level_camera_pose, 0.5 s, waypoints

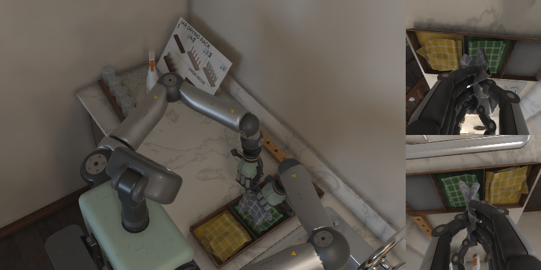R 317 1222 727, -13 98 18, -81 0 -58, 0, tips 0 -11 146, 23 1 146, 0 7 148, -23 -2 146. L 267 1224 793, 12 98 -18, 81 1 58, 1, tips 0 17 145, 23 0 145, 0 -2 147, -23 3 146. Base. Camera 2320, 6 76 64, 100 -8 0
R579806432487598518419500442000t500500500i500500500m500500500r500500500 L567806448512598482581501558001t500500500i500500500m500500500r500500500 B500500500

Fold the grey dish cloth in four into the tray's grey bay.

R578805433487598517419500442000t500510496i500498499m500491497r500498499 L566806449512598482581501558000t500493498m500505497r500501499 B501496502
